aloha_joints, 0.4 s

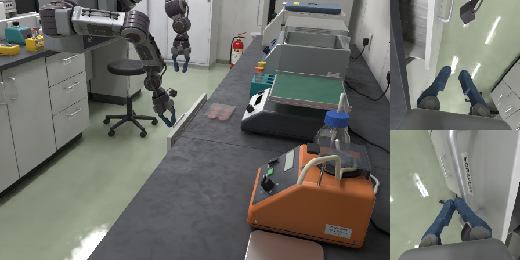R joints 93 -9 42 92 47 24 -79, 380 -32 752, 43 0 -90, 90 1 43, 0. L joints 134 15 35 116 37 -23 -89, 355 150 925, 0 0 -100, -100 0 0, 16. Torso joints 470. Base. Camera 817 -1320 1343, -23 88 -41, 96 27 4
[2.346, 0.260, 0.608, 2.024, 0.651, -0.403, -1.555, 0.22, 1.621, -0.153, 0.734, 1.611, 0.812, 0.421, -1.381, 0.00, 0.470, 0.000, 0.000, 0.000]

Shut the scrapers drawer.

[2.344, 0.259, 0.608, 2.020, 0.651, -0.404, -1.556, 0.22, 1.594, -0.173, 0.656, 1.328, 0.676, 0.310, -1.552, 0.00, 0.470, 0.000, 0.000, 0.000]
